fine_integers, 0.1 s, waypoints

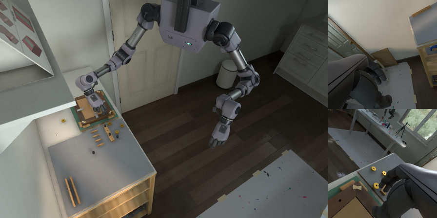R 468 -343 95, -1 5 -100, 24 97 4, 42, tips 15 19 124, 23 76 125, 5 75 125, -11 40 66, -27 37 60. L 402 401 202, 1 0 -100, -100 1 -1, 34, tips 15 -23 124, 23 -71 125, 5 -71 125, -11 -40 66, -27 -38 60. Base. Camera 1126 389 1142, -63 -26 -73, -46 88 8
46821,-34260,9470,-3721,-30994,-702,4172,1478,1885,12429,2312,7612,12519,500,7503,12496,-1132,4025,6591,-2697,3726,5955,40162,40100,20199,-22151,22274,-114,3365,1515,-2257,12399,2265,-7119,12524,500,-7126,12510,-1135,-4042,6553,-2710,-3791,5984,0,0,0

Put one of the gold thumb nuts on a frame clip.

49011,-28230,6891,-242,-31425,-522,3253,1535,2340,12380,2323,7276,12518,500,7254,12498,-1137,4025,6558,-2721,3768,5917,40180,40118,20217,-21947,22396,-153,3402,1509,-2267,12399,2275,-7133,12527,500,-7114,12425,-1143,-4040,6562,-2722,-3809,5931,-2,11,3
